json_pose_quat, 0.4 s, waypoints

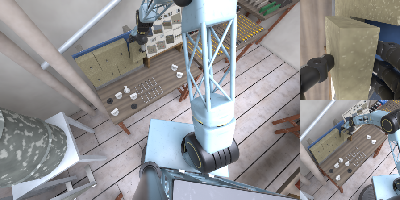R 739 406 340, 30 26 -92, 69 60 40, 48, tips 0 -36 175, 30 35 178, 0 35 177, -30 35 178. Base. Camera -1 211 1016, 41 6 -91, 14 -99 0
{"arm": {"position": [0.739, 0.406, 0.340], "rotation": [0.082, 0.406, 0.891, 0.185], "gripper": 0.048, "thumb": [0.000, -0.036, 0.175], "index": [0.030, 0.035, 0.178], "middle": [0.000, 0.035, 0.177], "ring": [-0.030, 0.035, 0.178]}, "base": [0.000, 0.000, 0.000]}

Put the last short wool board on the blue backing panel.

{"arm": {"position": [0.752, 0.418, 0.338], "gripper": 0.033, "thumb": [0.000, -0.018, 0.170], "index": [0.030, 0.025, 0.176], "middle": [0.000, 0.026, 0.176], "ring": [-0.030, 0.026, 0.176]}}
